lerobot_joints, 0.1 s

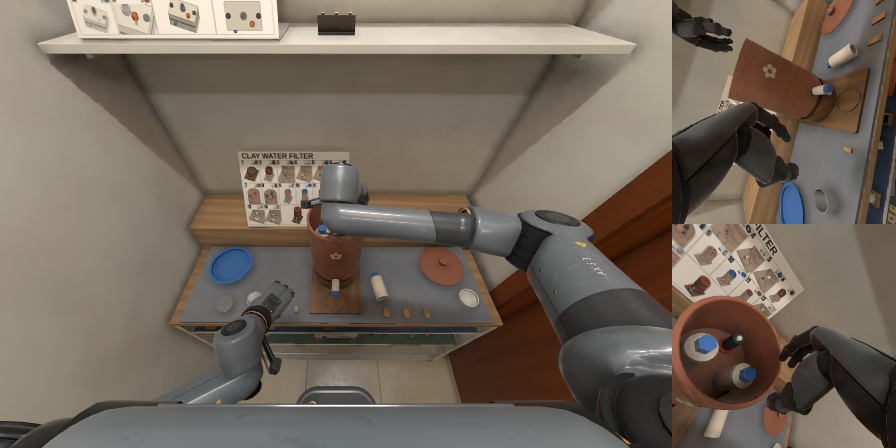R joints 61 39 -71 111 31 -101 79, 559 -59 405, -4 -29 -95, 99 -11 -1, 53, tips 17 12 124, 27 81 125, 6 81 125, -13 40 66. L joints -17 54 -52 131 -34 -52 40, 365 165 252, 34 30 -89, -81 58 -12, 20, tips 17 -21 124, 26 -72 125, 6 -44 74, -13 -40 66. Torso joints 925. Base. Head 0 50. Camera 127 1 875, 64 0 -77, 0 -100 0
{"right_j1.pos": 60.8, "right_j2.pos": 38.8, "right_j3.pos": -71.3, "right_j4.pos": 110.8, "right_j5.pos": 31.0, "right_j6.pos": -101.1, "right_j7.pos": 78.8, "right_grip.pos": 55, "right_thumb_x.pos": 16.6, "right_thumb_y.pos": 12.2, "right_thumb_z.pos": 123.8, "right_index_x.pos": 26.7, "right_index_y.pos": 81.5, "right_index_z.pos": 124.6, "right_middle_x.pos": 5.6, "right_middle_y.pos": 81.4, "right_middle_z.pos": 125.0, "right_ring_x.pos": -13.1, "right_ring_y.pos": 40.5, "right_ring_z.pos": 66.5, "left_j1.pos": -17.0, "left_j2.pos": 54.3, "left_j3.pos": -51.9, "left_j4.pos": 130.5, "left_j5.pos": -34.1, "left_j6.pos": -51.7, "left_j7.pos": 40.1, "left_grip.pos": 21, "left_thumb_x.pos": 16.9, "left_thumb_y.pos": -21.1, "left_thumb_z.pos": 123.7, "left_index_x.pos": 25.8, "left_index_y.pos": -71.7, "left_index_z.pos": 125.5, "left_middle_x.pos": 5.6, "left_middle_y.pos": -43.8, "left_middle_z.pos": 74.4, "left_ring_x.pos": -13.1, "left_ring_y.pos": -40.3, "left_ring_z.pos": 66.3, "t1.pos": 924.8, "forward.pos": 0.0, "left.pos": 0.0, "turn_left.pos": 0.0, "pan.pos": 0.0, "tilt.pos": 50.0}

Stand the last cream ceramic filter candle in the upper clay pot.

{"right_j1.pos": 58.5, "right_j2.pos": 47.0, "right_j3.pos": -70.1, "right_j4.pos": 118.1, "right_j5.pos": 31.1, "right_j6.pos": -92.8, "right_j7.pos": 73.2, "right_grip.pos": 58, "right_thumb_x.pos": 16.6, "right_thumb_y.pos": 10.2, "right_thumb_z.pos": 123.8, "right_index_x.pos": 26.6, "right_index_y.pos": 81.7, "right_index_z.pos": 124.6, "right_middle_x.pos": 5.6, "right_middle_y.pos": 83.4, "right_middle_z.pos": 125.0, "right_ring_x.pos": -13.2, "right_ring_y.pos": 40.6, "right_ring_z.pos": 66.5, "left_j1.pos": -17.0, "left_j2.pos": 54.2, "left_j3.pos": -51.9, "left_j4.pos": 130.4, "left_j5.pos": -34.2, "left_j6.pos": -51.7, "left_j7.pos": 40.2, "left_grip.pos": 21, "left_thumb_x.pos": 16.7, "left_thumb_y.pos": -20.5, "left_thumb_z.pos": 123.7, "left_index_x.pos": 26.2, "left_index_y.pos": -72.4, "left_index_z.pos": 125.5, "left_middle_x.pos": 5.6, "left_middle_y.pos": -43.9, "left_middle_z.pos": 74.4, "left_ring_x.pos": -13.4, "left_ring_y.pos": -41.0, "left_ring_z.pos": 65.6, "t1.pos": 925.6, "forward.pos": 0.0, "left.pos": 0.0, "turn_left.pos": 0.0, "pan.pos": 0.2, "tilt.pos": 50.0}
